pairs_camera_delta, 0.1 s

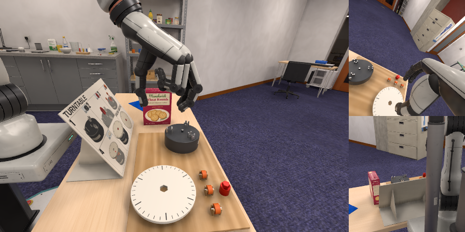R -23 -38 410, -6 89 45, 100 7 1, 76, tips 22 11 177, 34 106 178, 9 110 178, -14 57 94, -30 56 84. Base. Camera 1208, 5 -89 -45

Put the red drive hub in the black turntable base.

position x=+26 y=+22 z=+7 rotation rx=-0.7 ry=+2.4 rz=+0.7 grip=-18 thumb thumb_x=+0 thumb_y=+11 thumb_z=+0 index index_x=+0 index_y=-5 index_z=+0 middle middle_x=+0 middle_y=-12 middle_z=+0 ring ring_x=+0 ring_y=+0 ring_z=+0 little little_x=+0 little_y=+0 little_z=+0 | base forward=+0 left=+0 turn_left=+0.0
